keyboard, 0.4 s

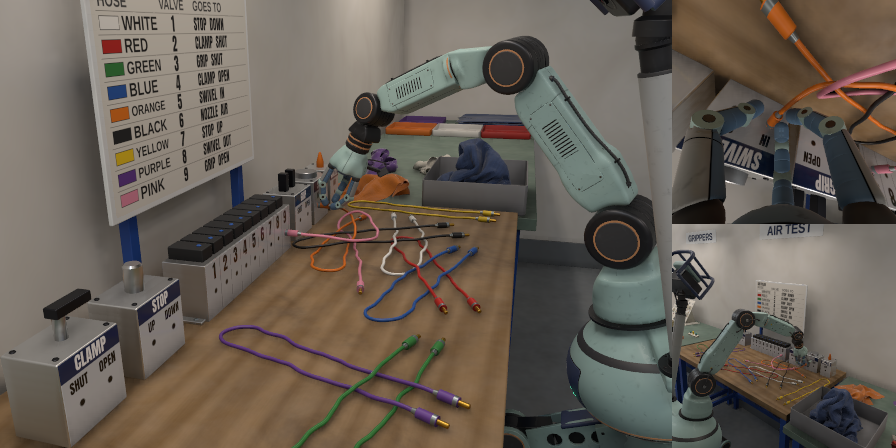R -15 403 1446, -40 91 13, -30 0 -95, 23, tips 0 -34 147, 10 5 146, -13 4 148. Base. Camera 461, 0 30 95, 100 1 0

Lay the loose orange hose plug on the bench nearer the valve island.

> d17 r37 w2 e19 j1 x1
